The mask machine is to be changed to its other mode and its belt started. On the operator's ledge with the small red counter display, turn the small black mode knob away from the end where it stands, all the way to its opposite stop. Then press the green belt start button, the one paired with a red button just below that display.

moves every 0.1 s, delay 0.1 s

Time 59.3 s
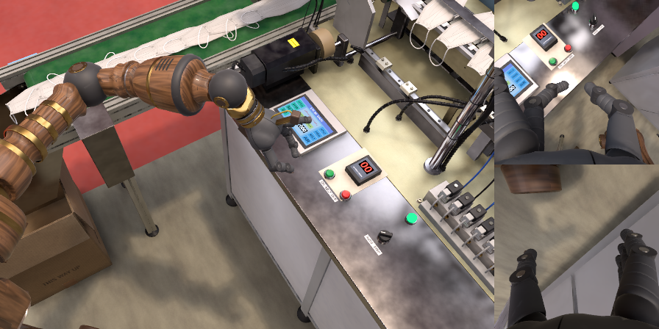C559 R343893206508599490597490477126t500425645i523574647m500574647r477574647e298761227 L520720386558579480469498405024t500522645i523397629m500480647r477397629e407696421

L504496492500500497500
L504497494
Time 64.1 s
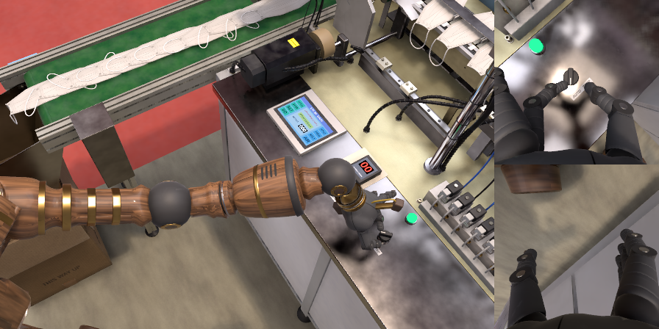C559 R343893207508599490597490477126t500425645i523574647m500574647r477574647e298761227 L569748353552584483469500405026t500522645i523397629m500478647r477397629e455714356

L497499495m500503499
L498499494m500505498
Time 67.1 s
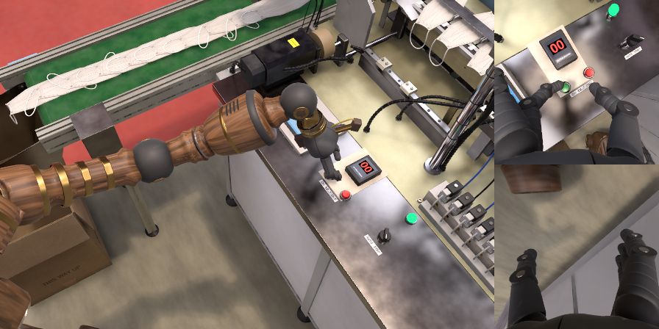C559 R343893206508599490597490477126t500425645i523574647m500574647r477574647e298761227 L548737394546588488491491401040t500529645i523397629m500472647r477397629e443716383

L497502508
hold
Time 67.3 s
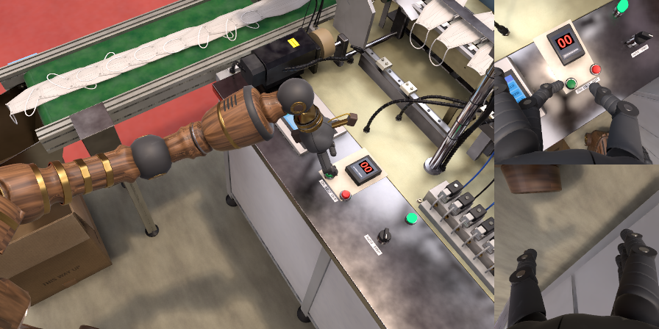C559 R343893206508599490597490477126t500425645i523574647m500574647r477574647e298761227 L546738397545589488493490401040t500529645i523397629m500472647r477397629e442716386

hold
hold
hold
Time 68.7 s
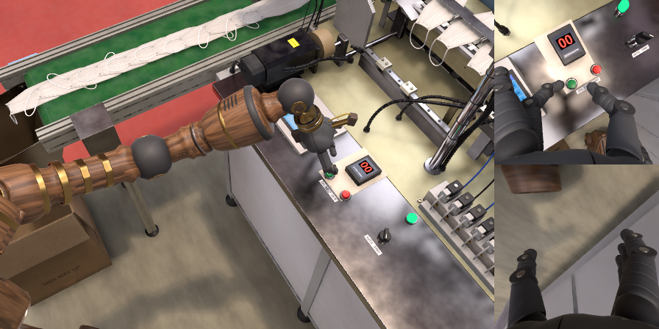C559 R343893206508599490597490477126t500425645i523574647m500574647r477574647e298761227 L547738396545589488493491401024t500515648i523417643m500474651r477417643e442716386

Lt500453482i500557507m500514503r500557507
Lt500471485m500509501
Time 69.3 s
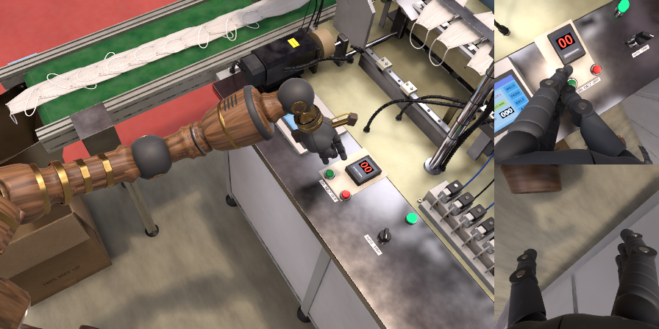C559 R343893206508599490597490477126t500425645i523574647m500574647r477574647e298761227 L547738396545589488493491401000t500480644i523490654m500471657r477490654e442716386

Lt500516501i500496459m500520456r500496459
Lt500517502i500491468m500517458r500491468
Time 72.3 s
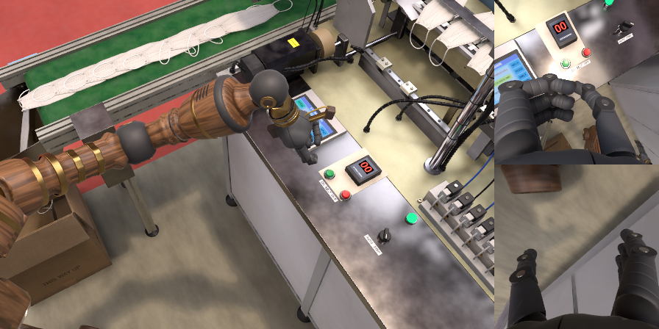C559 R343893206508599490597490477126t500425645i523574647m500574647r477574647e298761227 L530725392546588490494491401000t500500645i523489608m500489609r477489608e429717400

L492498497
L498500499
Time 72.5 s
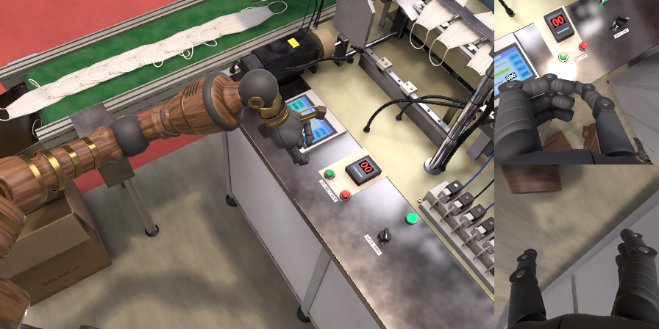C559 R343893206508599490597490477126t500425645i523574647m500574647r477574647e298761227 L527724390545588489494491401000t500500645i523489608m500489609r477489608e427716402

hold
hold
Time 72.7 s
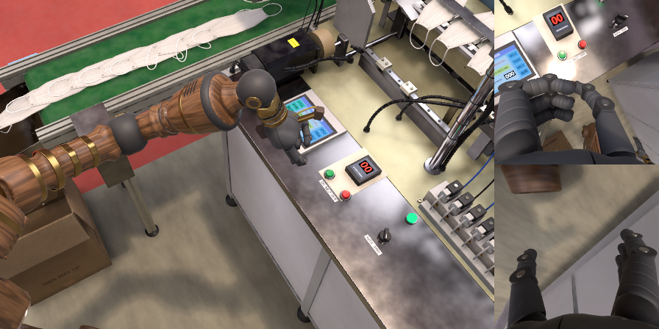C559 R343893206508599490597490477126t500425645i523574647m500574647r477574647e298761227 L527724390545589489494491401000t500500645i523489608m500489609r477489608e427716402

hold
hold
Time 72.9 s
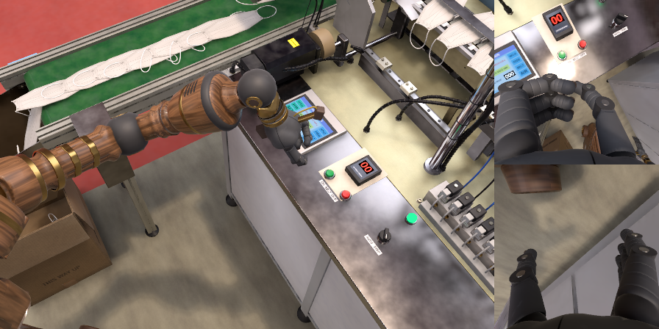C559 R343893206508599490597490477126t500425645i523574647m500574647r477574647e298761227 L527724390545589489493491401000t500500645i523489608m500489609r477489608e427716402

hold
hold
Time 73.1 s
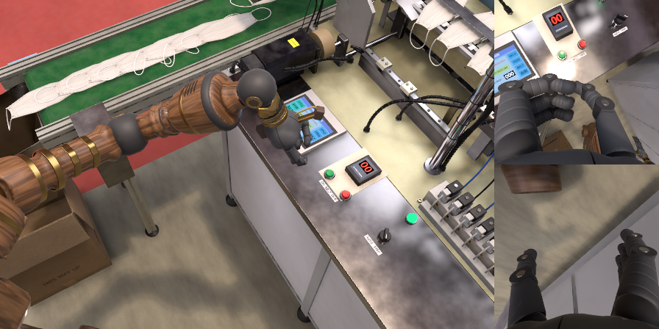C559 R343893206508599490597490477126t500425645i523574647m500574647r477574647e298761227 L527724390545589489493491401000t500500645i523489608m500489609r477489608e427716402

hold
Lt500505502i500498505m500499505r500498505
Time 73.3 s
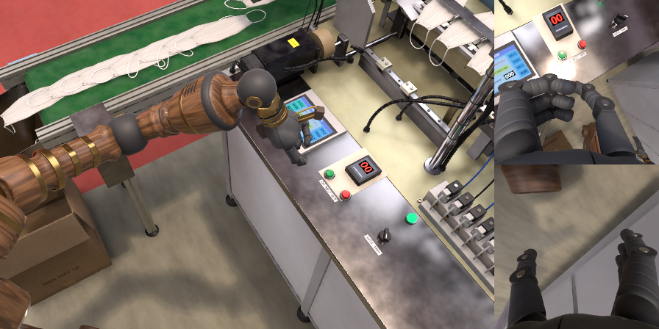C559 R343893206508599490597490477126t500425645i523574647m500574647r477574647e298761227 L527724390545589489493491401000t500500645i523489608m500489609r477489608e427716402

Lt500524507i500488523m500489523r500488523
Lt500547507i500464537m500464537r500464537
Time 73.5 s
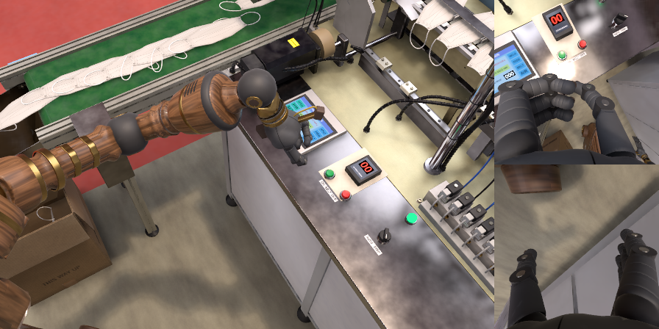C559 R343893206508599490597490477126t500425645i523574647m500574647r477574647e298761227 L527724390545589489493491401000t500502646i523488611m500488612r477488611e427716402

Lt500557502i500447532m500447532r500447532
Lt500551497i500453516m500452516r500453516
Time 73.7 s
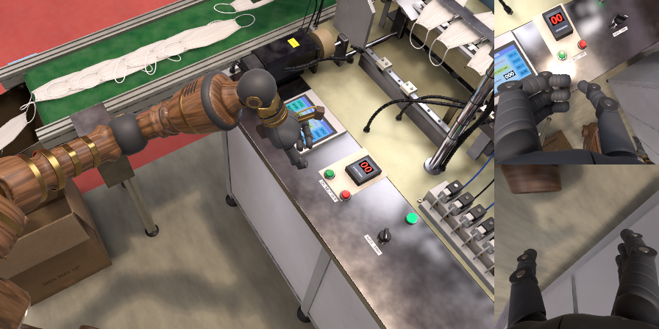C559 R343893206508599490597490477126t500425645i523574647m500574647r477574647e298761227 L527724390545589489493491401023t500518651i523478632m500478632r477477632e427716402

Lt500534494
Lt500523493
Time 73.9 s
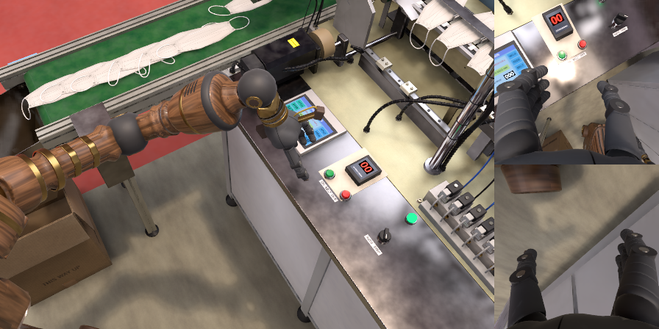C559 R343893206508599490597490477126t500425645i523574647m500574647r477574647e298761227 L527724390545589489493491401094t500552652i523441648m500441649r477440648e427716402

Lt500513495i500493499m500493499r500493499
Lm500495499
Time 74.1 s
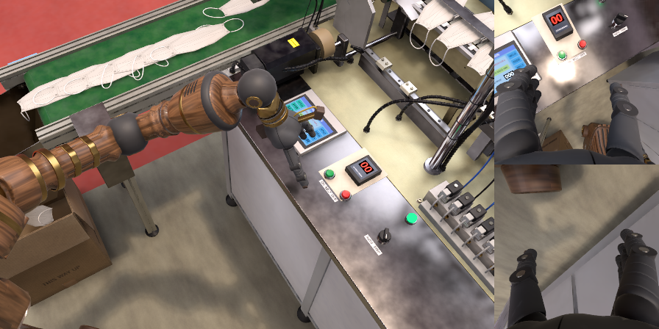C559 R343893206508599490597490477126t500425645i523574647m500574647r477574647e298761227 L527724390545589489493491401122t500570648i523431648m500430648r477431648e427716402

Li500496499r500496499
Lt500502499
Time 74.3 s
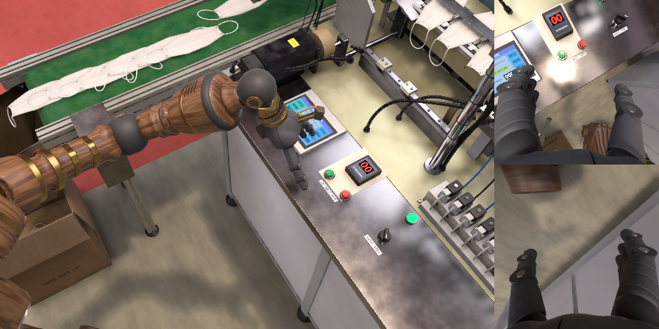C559 R343893206508599490597490477126t500425645i523574647m500574647r477574647e298761227 L527724390545589489493491401126t500574646i523427647m500427647r477427647e427716402

hold
hold
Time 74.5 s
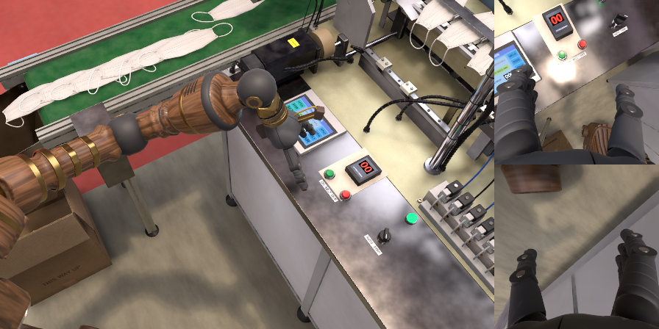C559 R343893206508599490597490477126t500425645i523574647m500574647r477574647e298761227 L527724390545589489493491401126t500575646i523426647m500426647r477426647e427716402

hold
hold
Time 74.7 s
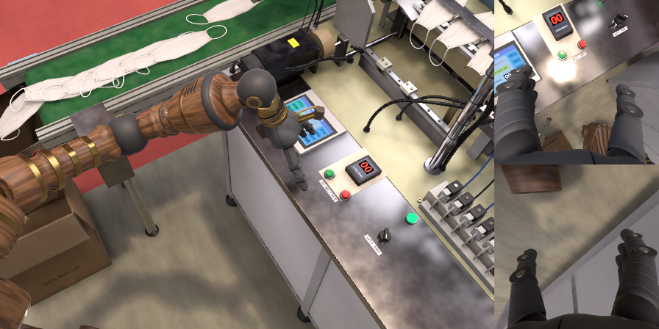C559 R343893206508599490597490477126t500425645i523574647m500574647r477574647e298761227 L527724390545589489493491401126t500575645i523426647m500426647r477426647e427716402

hold
hold
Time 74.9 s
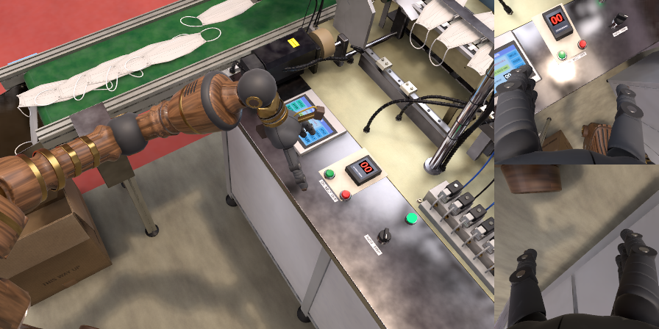C559 R343893206508599490597490477126t500425645i523574647m500574647r477574647e298761227 L527724390545589489493491401126t500575645i523426647m500426647r477426647e427716402

hold
hold
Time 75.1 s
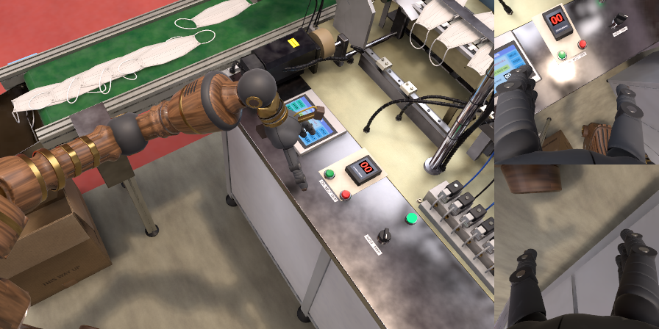C559 R343893206508599490597490477126t500425645i523574647m500574647r477574647e298761227 L527724390545589489493491401126t500575645i523426647m500426647r477426647e427716402

hold
hold
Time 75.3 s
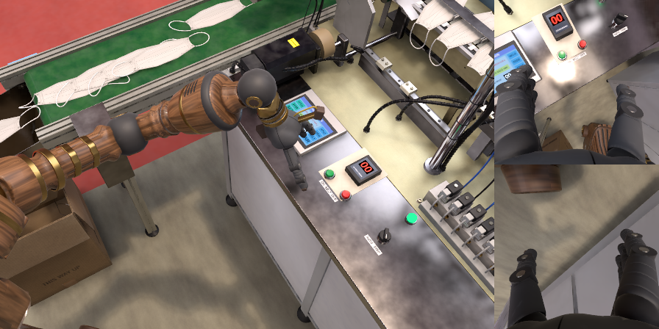C559 R343893206508599490597490477126t500425645i523574647m500574647r477574647e298761227 L527724390545589489493491401126t500575645i523426647m500426647r477426647e427716402

hold
hold
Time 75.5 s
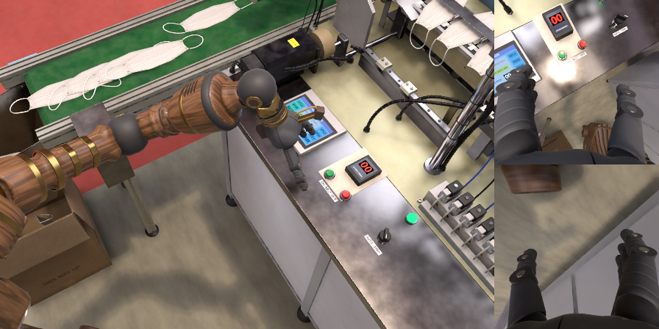C559 R343893206508599490597490477126t500425645i523574647m500574647r477574647e298761227 L527724390545589489493491401126t500575645i523426647m500426647r477426647e427716402

hold
hold
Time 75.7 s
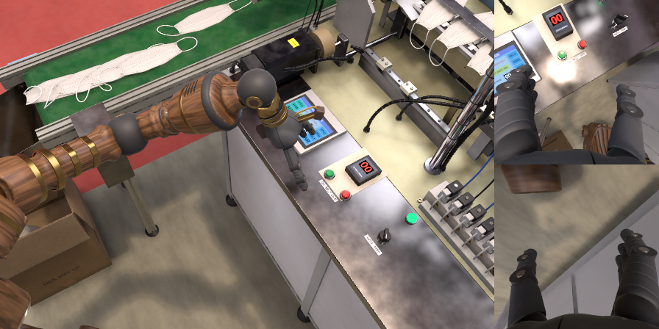C559 R343893206508599490597490477126t500425645i523574647m500574647r477574647e298761227 L527724390545589489493491401126t500575645i523426647m500426647r477426647e427716402

hold
hold
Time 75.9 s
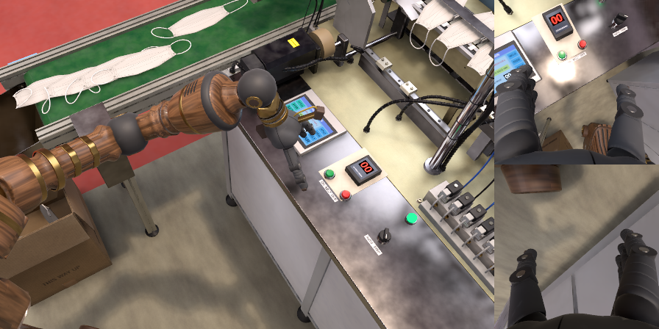C559 R343893206508599490597490477126t500425645i523574647m500574647r477574647e298761227 L527724390545589489493491401126t500575645i523426647m500426647r477426647e427716402

hold
hold
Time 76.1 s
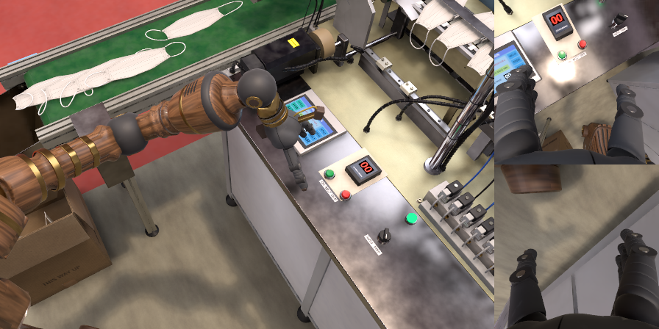C559 R343893206508599490597490477126t500425645i523574647m500574647r477574647e298761227 L527724390545589489493491401126t500575645i523426647m500426647r477426647e427716402

hold
hold
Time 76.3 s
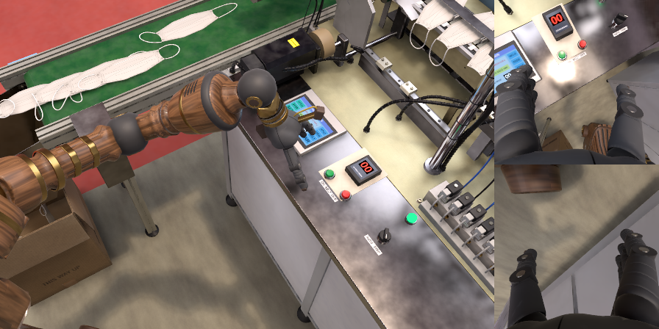C559 R343893206508599490597490477126t500425645i523574647m500574647r477574647e298761227 L527724390545589489493491401126t500575645i523426647m500426647r477426647e427716402

hold
hold
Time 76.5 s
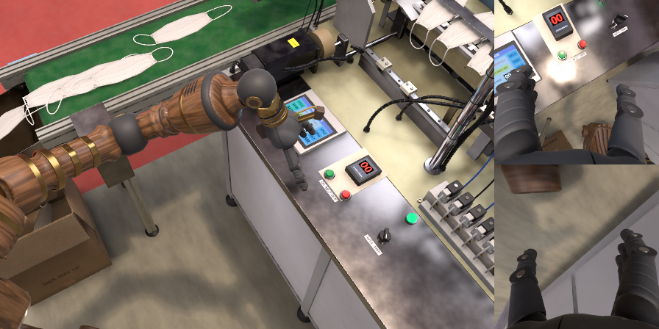C559 R343893206508599490597490477126t500425645i523574647m500574647r477574647e298761227 L527724390545589489493491401126t500575645i523426647m500426647r477426647e427716402

hold
hold
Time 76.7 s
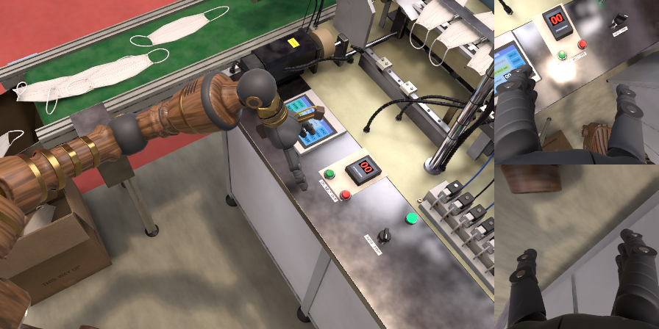C559 R343893206508599490597490477126t500425645i523574647m500574647r477574647e298761227 L527724390545589489493491401126t500575645i523426647m500426647r477426647e427716402

done
